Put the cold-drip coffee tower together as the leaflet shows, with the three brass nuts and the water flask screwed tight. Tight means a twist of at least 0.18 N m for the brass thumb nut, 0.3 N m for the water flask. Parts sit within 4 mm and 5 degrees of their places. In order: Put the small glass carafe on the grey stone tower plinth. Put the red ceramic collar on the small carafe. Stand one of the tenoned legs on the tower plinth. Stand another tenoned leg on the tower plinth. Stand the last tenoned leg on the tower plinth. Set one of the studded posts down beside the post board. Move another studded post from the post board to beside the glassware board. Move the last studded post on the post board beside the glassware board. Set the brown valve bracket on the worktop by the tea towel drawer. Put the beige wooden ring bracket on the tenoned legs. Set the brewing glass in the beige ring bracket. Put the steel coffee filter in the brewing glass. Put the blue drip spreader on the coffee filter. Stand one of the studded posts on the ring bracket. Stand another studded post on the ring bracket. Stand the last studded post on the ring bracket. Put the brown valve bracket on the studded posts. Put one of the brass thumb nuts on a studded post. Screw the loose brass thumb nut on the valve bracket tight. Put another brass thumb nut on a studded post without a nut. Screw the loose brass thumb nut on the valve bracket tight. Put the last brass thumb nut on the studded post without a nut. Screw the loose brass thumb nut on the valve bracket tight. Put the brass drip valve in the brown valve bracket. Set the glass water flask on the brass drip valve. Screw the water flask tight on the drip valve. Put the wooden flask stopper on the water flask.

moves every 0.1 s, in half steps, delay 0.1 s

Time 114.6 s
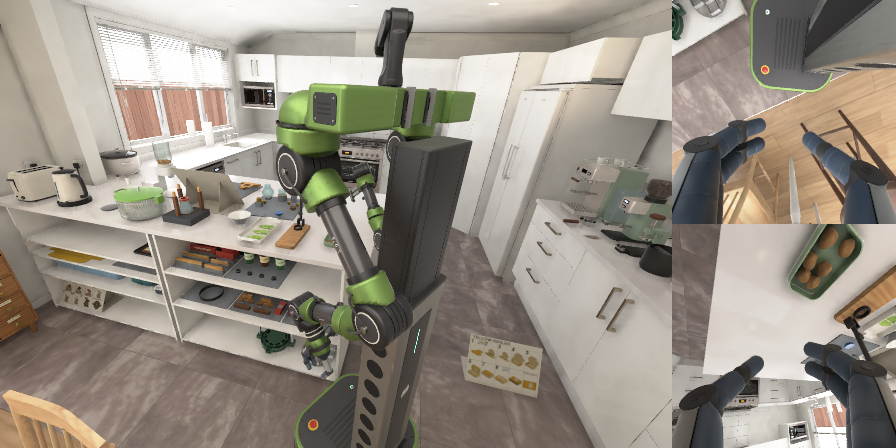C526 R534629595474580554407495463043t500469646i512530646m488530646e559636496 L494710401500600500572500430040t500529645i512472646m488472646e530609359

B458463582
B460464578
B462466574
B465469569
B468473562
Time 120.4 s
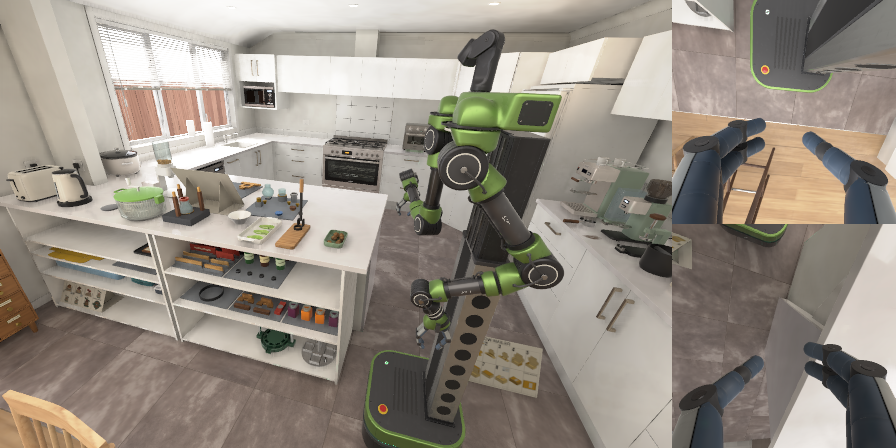C526 R608661624481597514402482489044t500469646i512530646m488530646e609636534 L593709429500600499597500475040t500529645i512472646m488472646e645609410

B500485500
B500478500
B499472500
B499467500
B499463499
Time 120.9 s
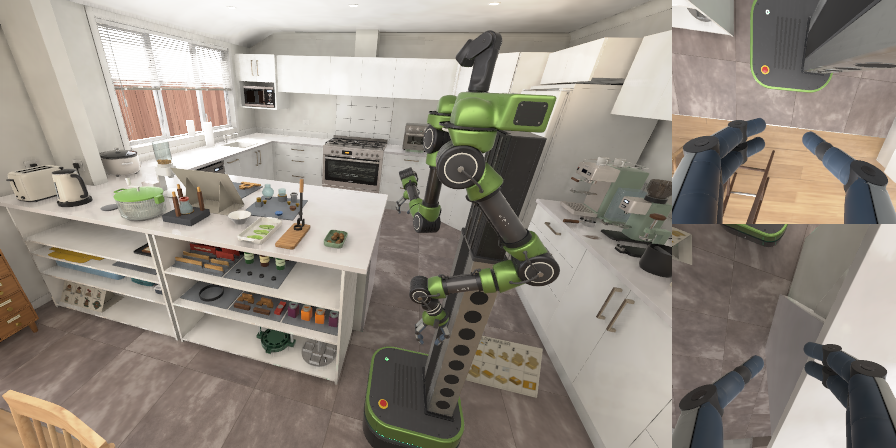C526 R610660631481597515402483489044t500469646i512530646m488530646e612636543 L594710436500600500597500475040t500529645i512472646m488472646e647609418

B499459499
B499455500
B499451500
B499446500
B499443500
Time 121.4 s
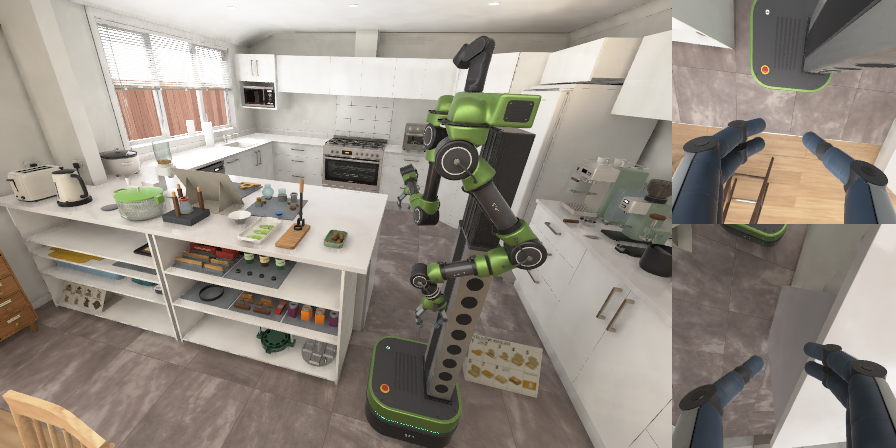C526 R616660652481597515402483489044t500469646i512530646m488530646e618636564 L600710457500600500597500475040t500529645i512472646m488472646e653609439

B499439500
B499437499
B499434499
B499432500
B499430500
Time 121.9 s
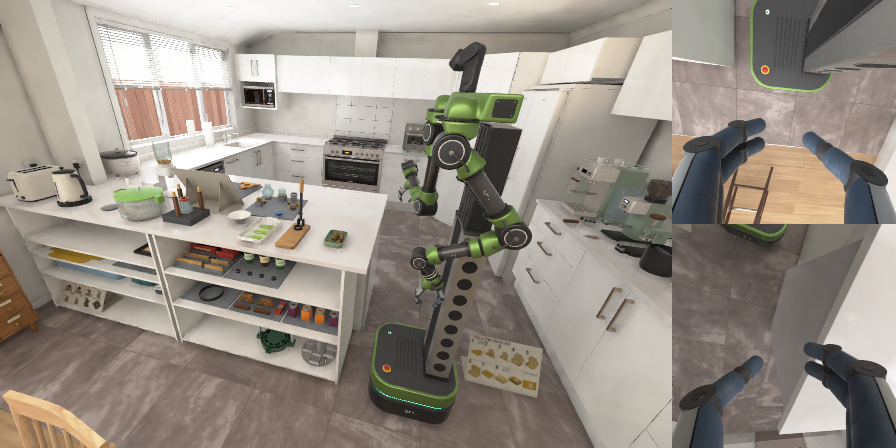C526 R625661683481597514402483489044t500469646i512530646m488530646e626636594 L609710488500600500597500475040t500529645i512472646m488472646e661609469

B498429500
B498428500
B499428500
B499428499
B499428499
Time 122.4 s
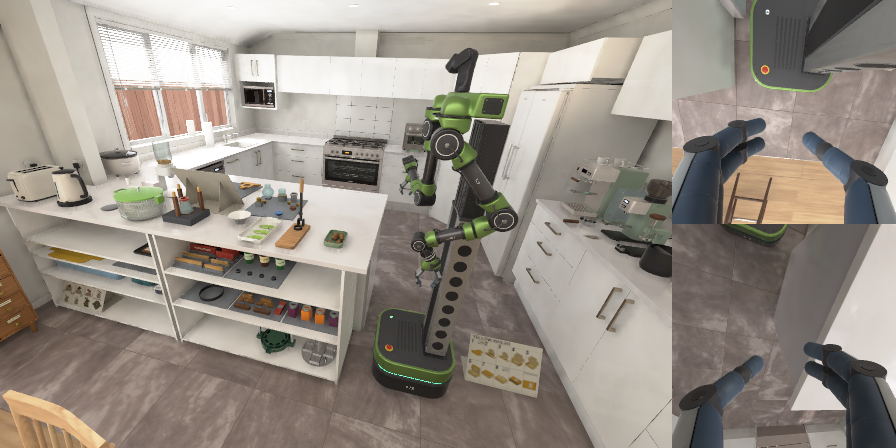C526 R635661718481597514402483489044t500469646i512530646m488530646e636636629 L619710523500600500597500475040t500529645i512472646m488472646e671609504

B498429500
B499430500
B499432500
B499434499
B498436500
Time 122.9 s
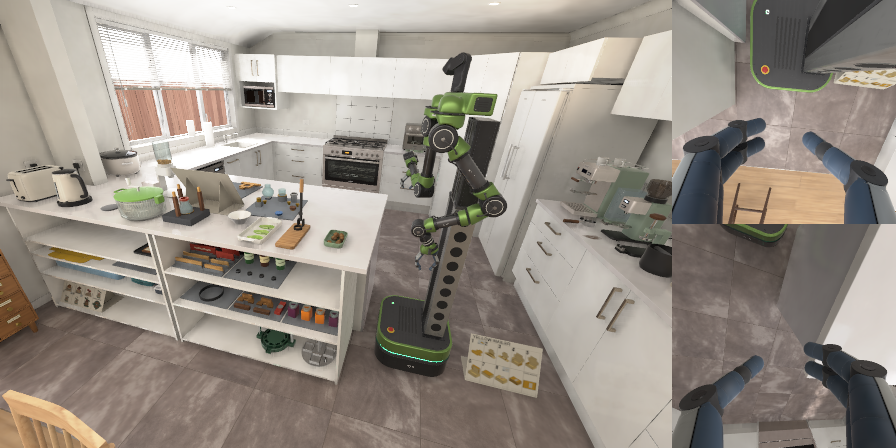C526 R645661754481597514402483489044t500469646i512530646m488530646e646636664 L628710559500600499597500475040t500529645i512472646m488472646e681609539

B498439500
B499442500
B499446499
B499449500
B499454500
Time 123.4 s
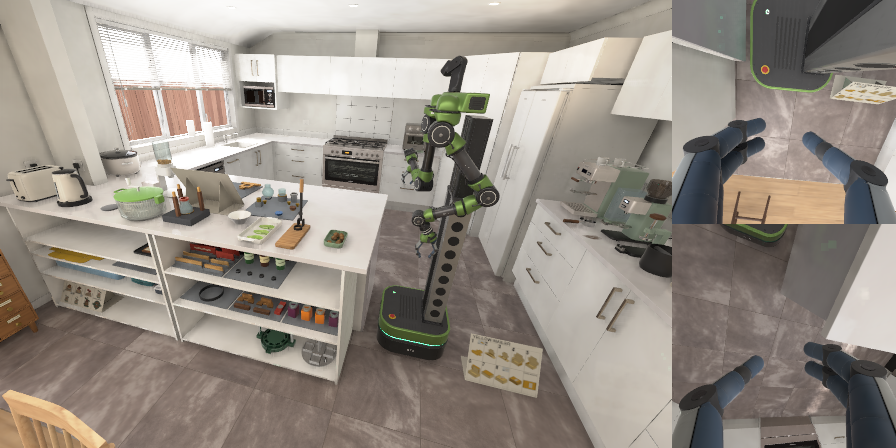C526 R654661783481597514402482489044t500469646i512530646m488530646e654636694 L637709588500600499597500475040t500529645i512472646m488472646e689609569

B500458500
B500463499
B499467500
B499473500
B500478500
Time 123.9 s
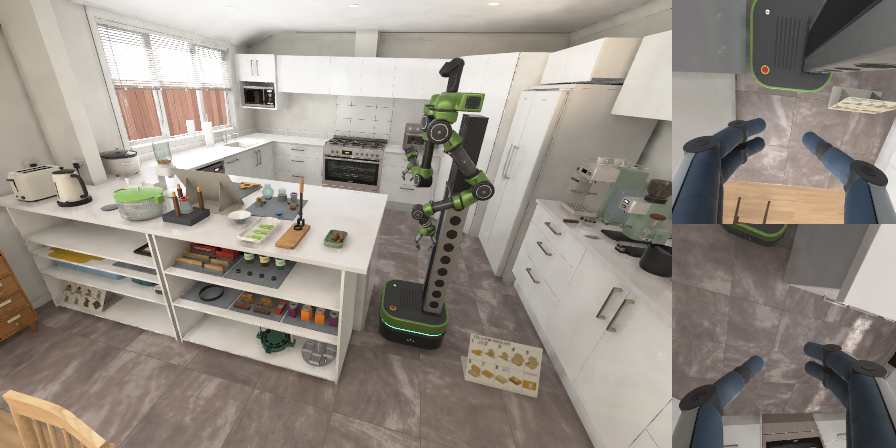C526 R659661804481597514402483489044t500469646i512530646m488530646e660636714 L642710609500600499597500475040t500529645i512472646m488472646e695609589

B500483500
B500488500
hold
hold
hold
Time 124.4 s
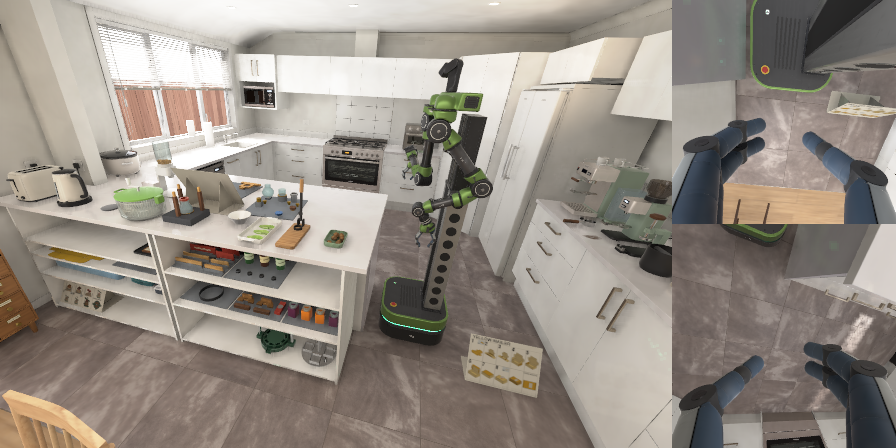C526 R661661811481597514402482489044t500469646i512530646m488530646e662636722 L645709617500600499597500475040t500529645i512472646m488472646e697609597

hold
hold
hold
hold
B499498503
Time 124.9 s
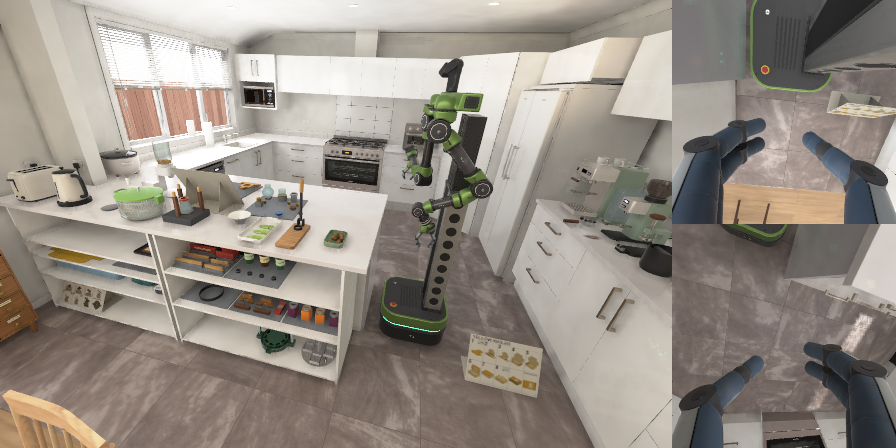C526 R661660811481597514402483489044t500469646i512530646m488530646e662636722 L644710616500600500597500475040t500529645i512472646m488472646e697609597

B495492512
B491484525
B486475538
B483467549
B479460559
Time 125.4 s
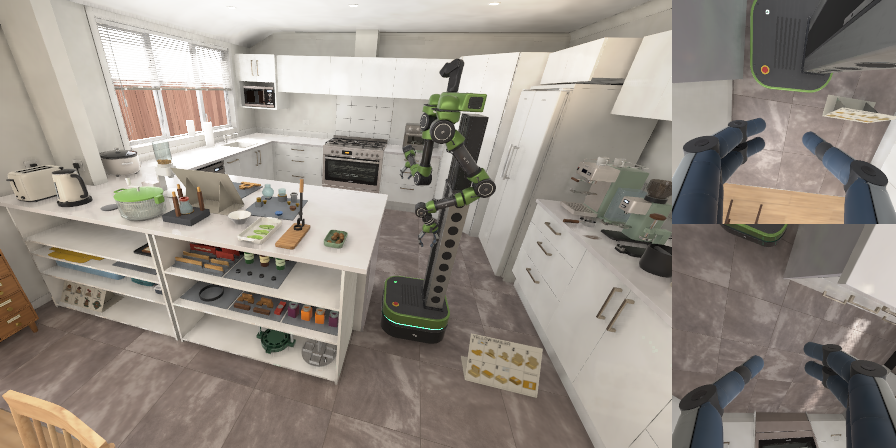C526 R656660814481597514403483483044t500469646i512530646m488530646e663636726 L652710619500600500598500481040t500529645i512472646m488472646e706609604

B477454568
B475450574
B474447579
B473445581
B473445582
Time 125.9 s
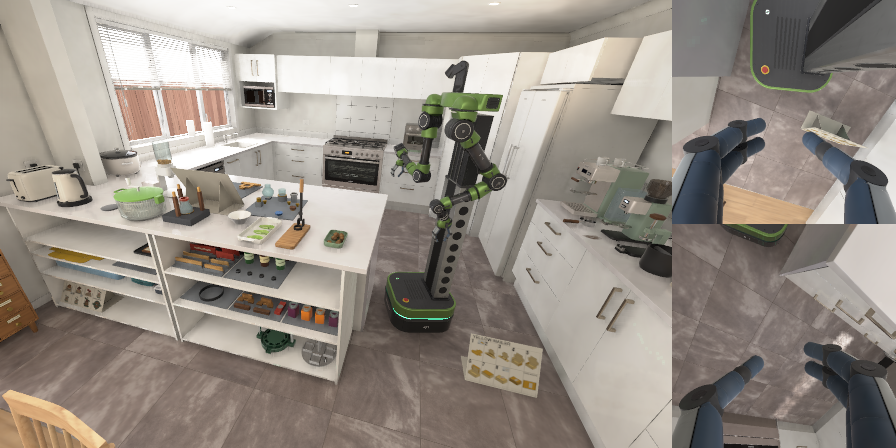C526 R638660829478597508410483460044t500469646i512530646m488530646e665636744 L681710638500600500600500505040t500529645i512472646m488472646e736609636

B474446580
B475449576
B477453570
B479459562
B482465552
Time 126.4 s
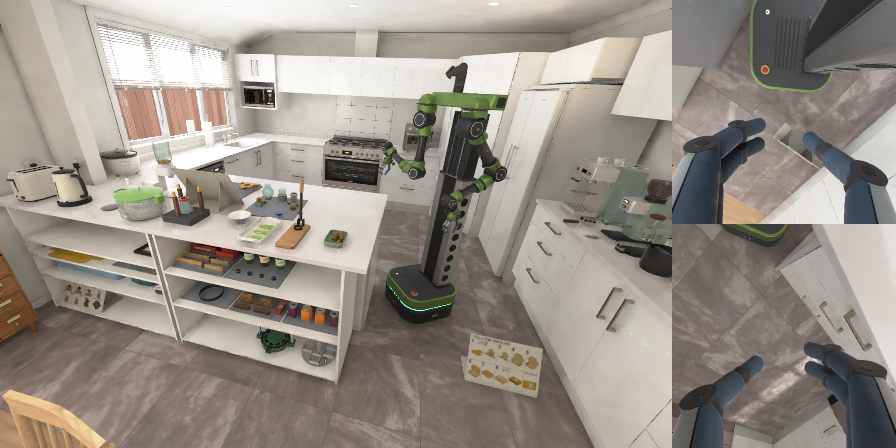C526 R612661839476597501424482437044t500469646i512530646m488530646e662636765 L706709667500600499595500532040t500529645i512472646m488472646e760609680

B485473540
B490481528
B494490516
hold
hold
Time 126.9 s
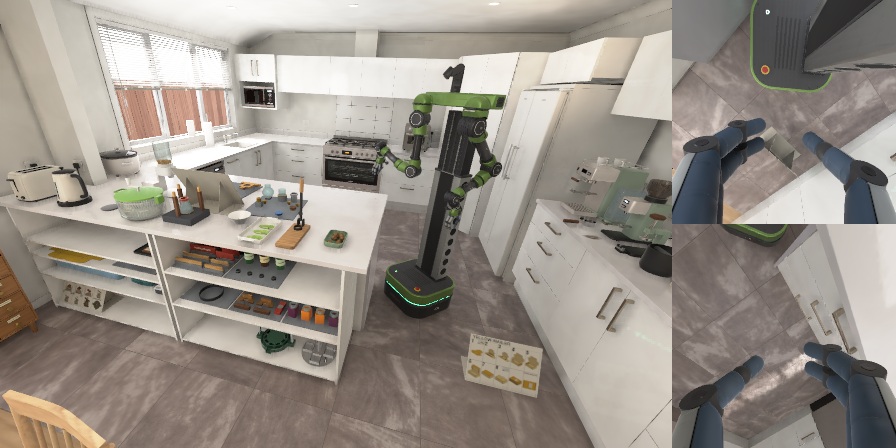C526 R599661841476597498433482428044t500469646i512530646m488530646e659636774 L715709683500600499589500545040t500529645i512472646m488472646e767609703

hold
hold
hold
hold
B498499503
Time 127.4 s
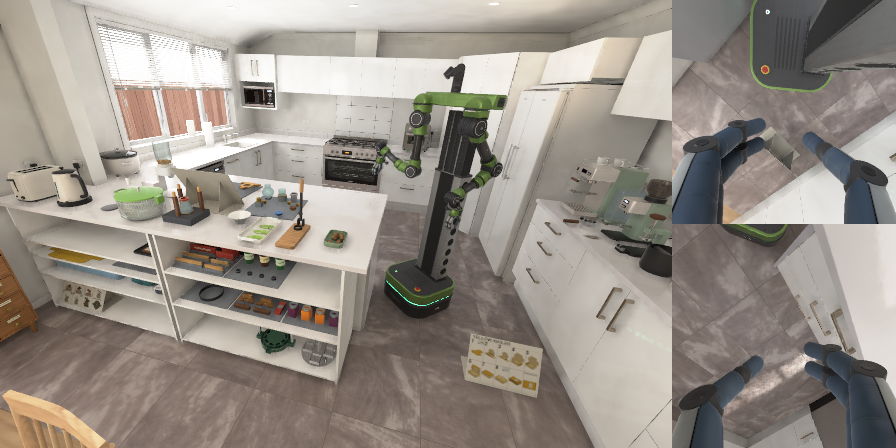C526 R599660840476597499433483427044t500469646i512530646m488530646e659636774 L715710682500600500589500545040t500529645i512472646m488472646e767609703

B494495510
B486489521
B479482532
B472476543
B466470553
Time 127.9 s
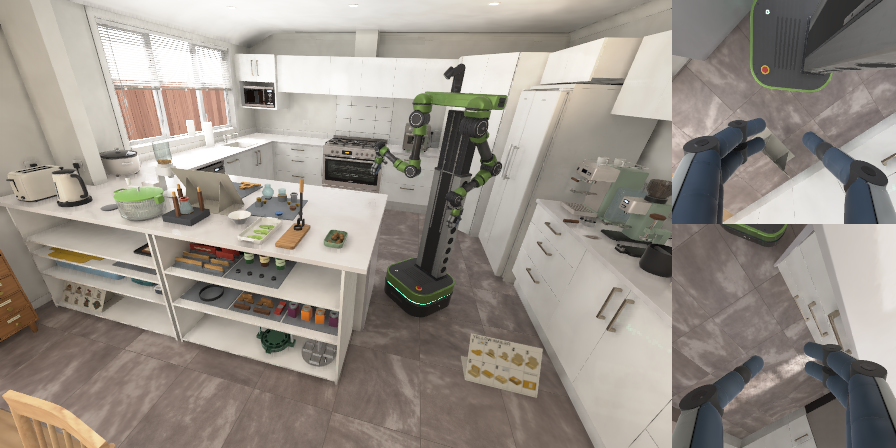C526 R596660839477597498437483424044t500469646i512530646m488530646e659636777 L720710688501600500587499549040t500529645i512472646m488472646e771609712

B460465562
B456461569
B453457575
B450454580
B448453583
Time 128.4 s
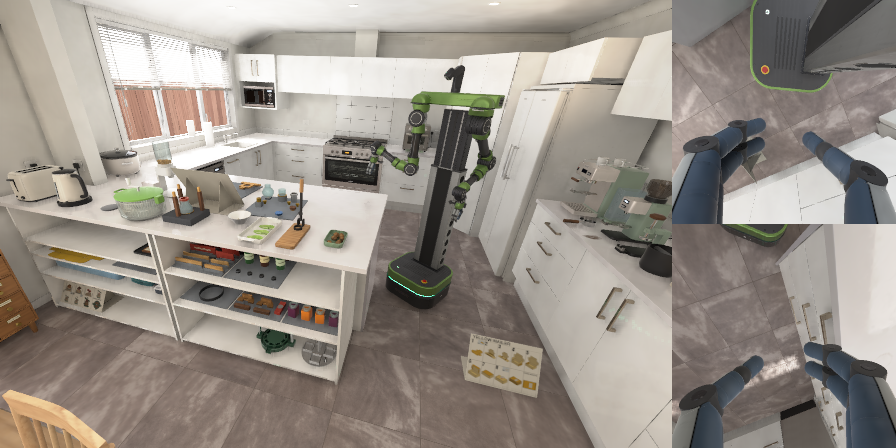C526 R585660841478597492456483412044t500469646i512530646m488530646e660636793 L739710721500600500574500568040t500529645i512472646m488472646e783609755

B448452584
B448452583
B449454581
B452457577
B456459572
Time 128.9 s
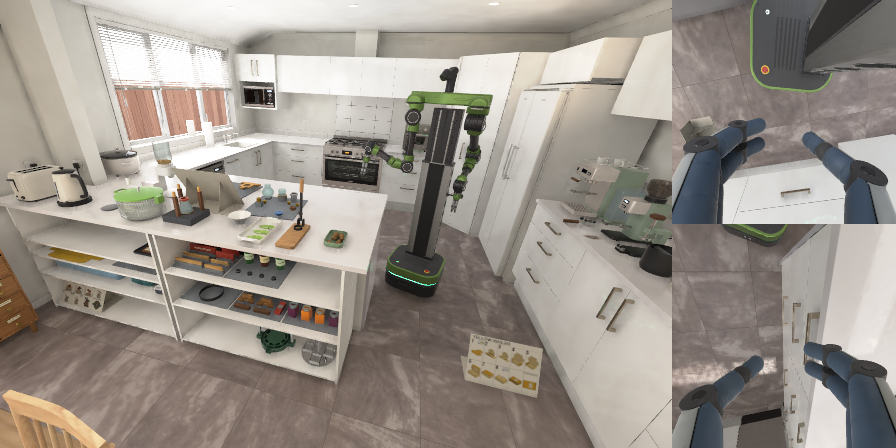C526 R569660838481597486484482403044t500469646i512530646m488530646e655636814 L752710768500600500551500586040t500529645i512472646m488472646e785609813

B459463565
B464469556
B470475547
B477480537
B483486526
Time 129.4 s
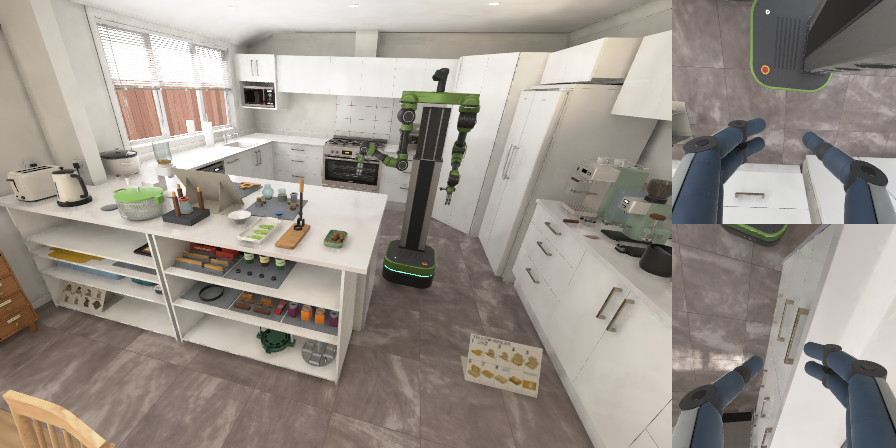C526 R558661832485597482505482402044t500469646i512530646m488530646e647636828 L752709805501600500530500595040t500529645i512472646m488472646e774609855

B491492514
hold
hold
hold
hold
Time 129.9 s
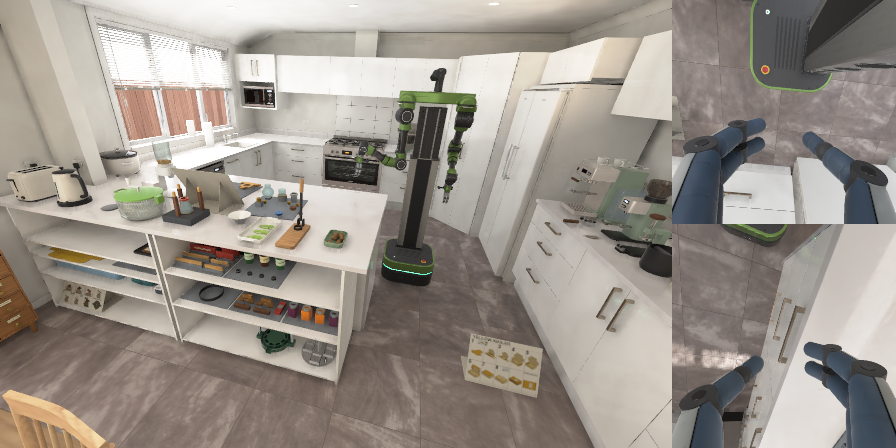C526 R556661830486597481510483402044t500469646i512530646m488530646e645636831 L751710812501600500526500597040t500529645i512472646m488472646e770609865

hold
hold
hold
hold
hold
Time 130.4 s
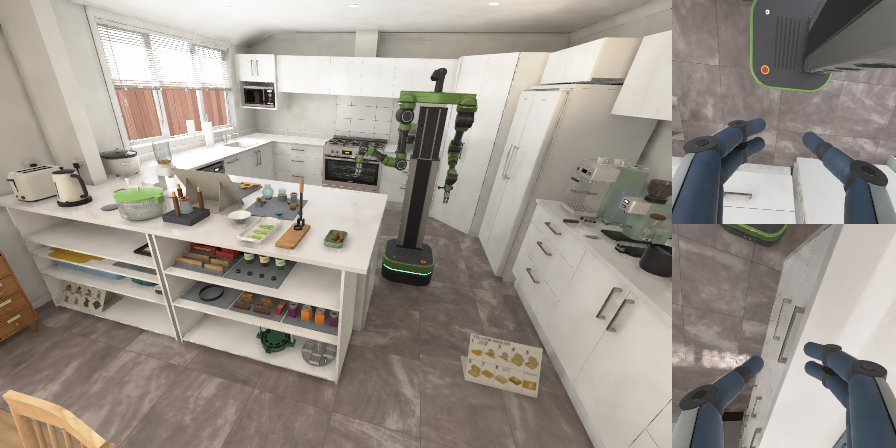C526 R556661830486597481510482402044t500469646i512530646m488530646e645636830 L751710812500600500526500597040t500529645i512472646m488472646e770609865

R483524506499510497500t500497500i500503500m500503500
R460550514498522493500
R438576525498536488500i500503500
R426590529499544487500
R421592531497548486500
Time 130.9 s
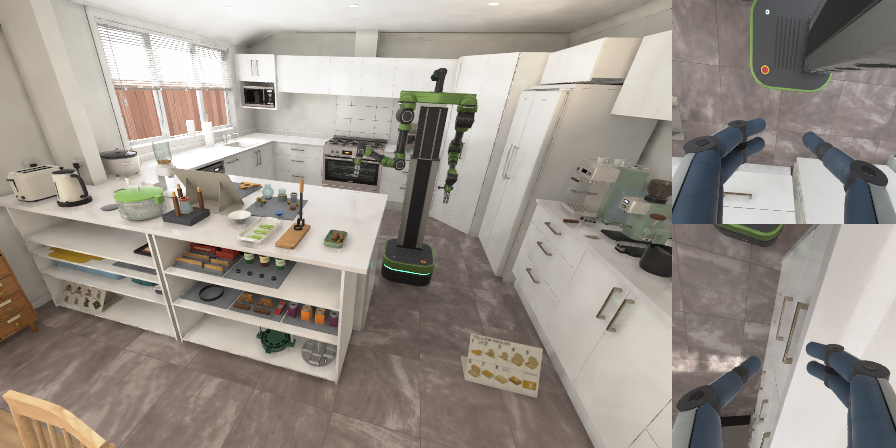C526 R552666832487597482501482402048t500467646i512532646m488532646e641636830 L751710812500600500526500597040t500529645i512472646m488472646e770609865

R422588529497550486500
R424578528494550487500
R428568530494552487500
R431558529494552489500
R434550530494552489500
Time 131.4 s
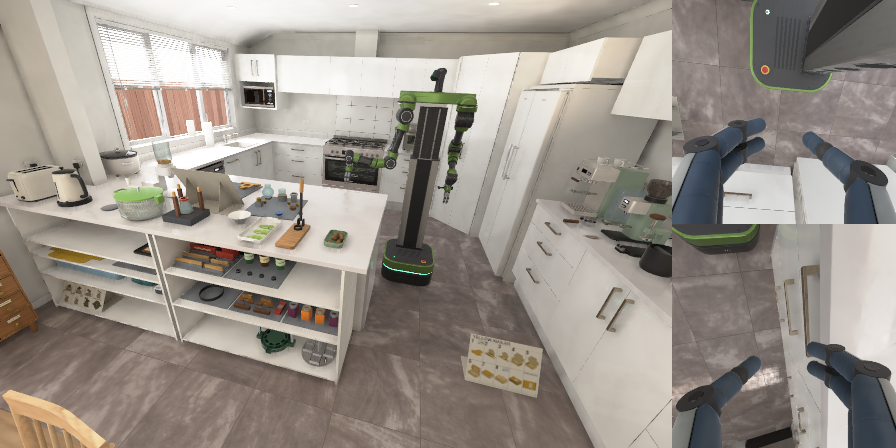C526 R536683838490598482467480408049t500466646i512533646m488532646e622634830 L751710812500600500526500597040t500529645i512472646m488472646e770609865

R438540527494552489500
R440534526493550491500
R442526522491550490500
R445522519490552492500
R448516518490552492500
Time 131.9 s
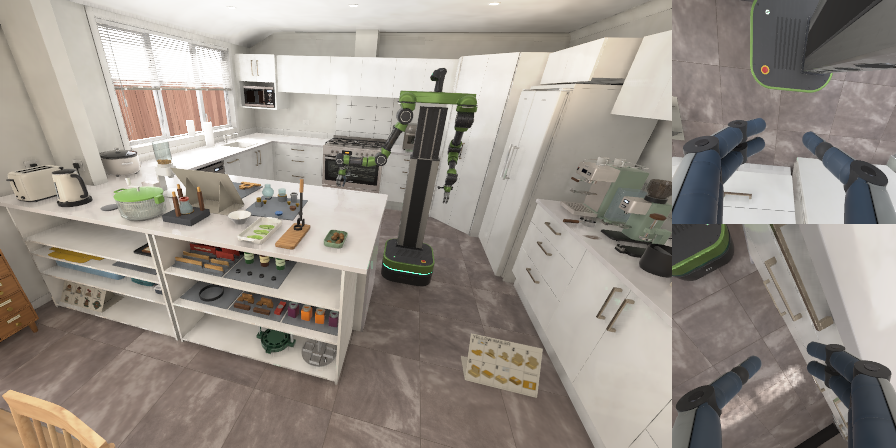C526 R524692843491598481436480426049t500466646i512533646m488532646e603628833 L751710812500600500526500597040t500529645i512472646m488472646e770609865

R450510519490552492500
R452504518490552492500
R454502518488552493500
R457498515488552493500
R459494516487552495500
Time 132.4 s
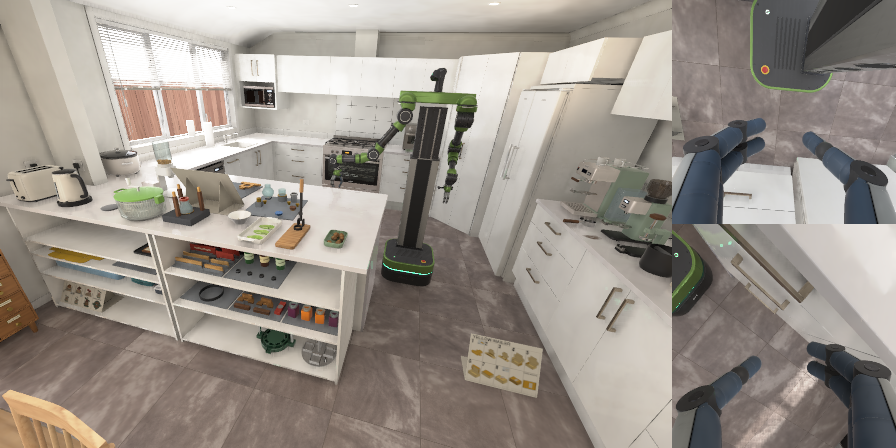C526 R513695847490597477414480454049t500466646i512533646m488532646e588619838 L751710812500600500526500597040t500529645i512472646m488472646e770609865

R460488514489550496500
R460482514487550495500
R461478512486552497500
R461476512486552497500
R463474511486552497500
